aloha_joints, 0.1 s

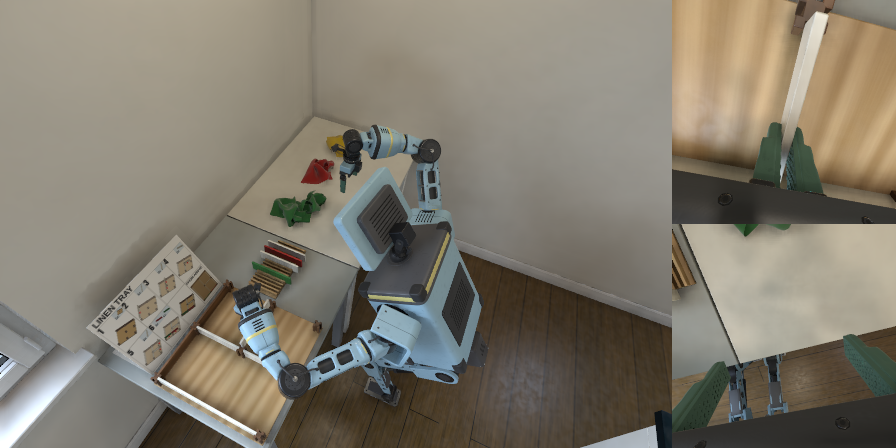R joints 10 144 48 89 138 -98 37, 473 -266 1120, 0 0 -100, 0 -100 0, 110. L joints 127 59 -80 93 -86 101 -54, 545 373 886, 0 -4 -100, -100 -3 0, 7. Torso joints 281. Base. Camera 51 791 2191, 26 -59 -77, -89 -45 4
[2.216, 1.037, -1.390, 1.620, -1.509, 1.758, -0.944, 0.07, 0.183, 2.514, 0.837, 1.554, 2.406, -1.705, 0.639, 1.00, 0.281, 0.000, 0.000, 0.000]

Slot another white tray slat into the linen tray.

[2.213, 1.033, -1.397, 1.625, -1.526, 1.758, -0.935, 0.00, 0.183, 2.515, 0.837, 1.553, 2.406, -1.705, 0.639, 1.00, 0.281, 0.000, 0.000, 0.000]
